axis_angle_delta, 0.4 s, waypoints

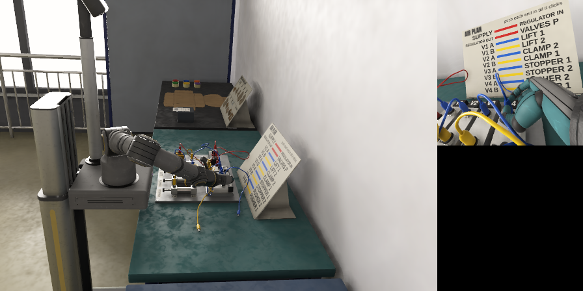R 487 103 80, 8 84 -54, 99 -13 -5, 2, tips 14 28 91, 15 47 93, 5 38 53. Base. Camera 299 -1295 832, 10 92 -39, 99 -9 6

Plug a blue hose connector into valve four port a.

position: -0.1 0.0 -1.0; gripper: 0.0; thumb: 0.3 2.3 -1.5; index: 0.5 -2.1 -1.7; middle: 0.0 0.0 0.0
base: 0.0 0.0 0.0
